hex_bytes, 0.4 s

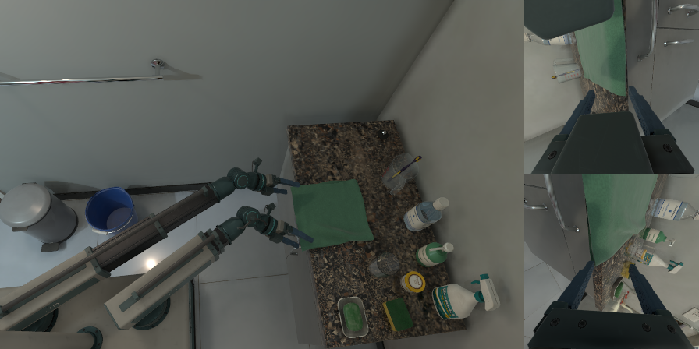R 232 1162 306, 84 49 -22, 51 -86 5, 66. L 197 1170 520, 85 52 10, -52 85 -5, 64. Camera 2075, 7 90 44, 100 -7 0

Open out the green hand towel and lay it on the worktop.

8257678798DD88E7C72CB80E8378B37417CB7FB24D
